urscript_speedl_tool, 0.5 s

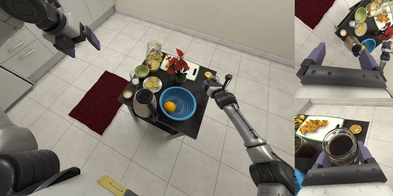R 408 594 373, 3 46 89, 100 0 -3, 70. L -232 279 331, 17 95 24, 97 -21 13, 94. Camera 686, 0 91 42, 100 0 0

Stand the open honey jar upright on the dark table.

speedl(in_tool([0.071, -0.025, -0.051, 0.01, 0.01, 0.00]), a=5) # right
rq_move(93) # right
speedl(in_tool([0.000, 0.000, 0.000, 0.00, 0.00, 0.00]), a=5) # left
rq_move(0) # left
